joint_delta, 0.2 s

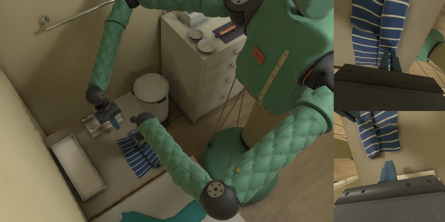R joints 63 59 -87 101 98 -65 -54, 686 -304 859, -16 41 -90, 98 1 -18, 0. L joints 84 11 -115 102 77 -66 6, 611 -146 850, 0 0 -100, -100 0 0, 7. Torso joints 796. Base. Camera 908 455 2224, -29 -44 -85, -84 55 0

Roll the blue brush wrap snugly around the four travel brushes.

R500500500500500500500505 L498499497506495501509501 B500500500
